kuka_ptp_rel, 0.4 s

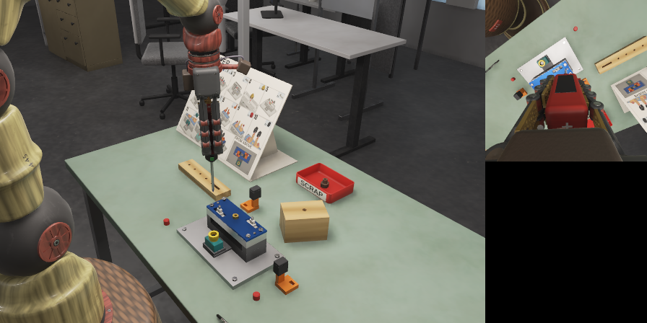R joints -17 -6 29 103 -2 52 -125, 482 132 256, 3 -1 -100, 60 80 1, 41. Torso joints 255. Camera -100 -562 735, 60 61 -51, 71 -70 0

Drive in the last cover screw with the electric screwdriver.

PTP_REL {A1 1.30, A2 4.11, A3 0.10, A4 -3.55, A5 0.07, A6 -0.48, A7 -0.34}
GRIP(31.2)
